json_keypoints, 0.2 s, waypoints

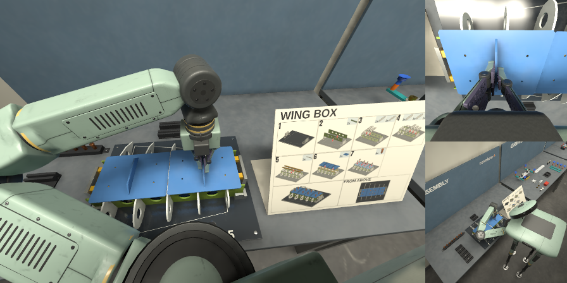R 481 -72 99, 0 0 -100, 20 98 0, 3. Base. Head -17 49. Camera 231 -23 482, 63 -20 -75, -30 -96 0
{"arm": {"points": [481.5, -72.5, 219.4, 478.9, -83.8, 99.4, 483.5, -60.8, 99.4]}, "base": [0.0, 0.0, 0.000], "head": [-0.301, 0.849]}

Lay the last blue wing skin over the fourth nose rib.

{"arm": {"points": [481.4, -73.0, 213.8, 479.5, -82.9, 93.8, 483.3, -63.2, 93.8]}, "base": [0.1, 0.0, 0.000], "head": [-0.292, 0.848]}
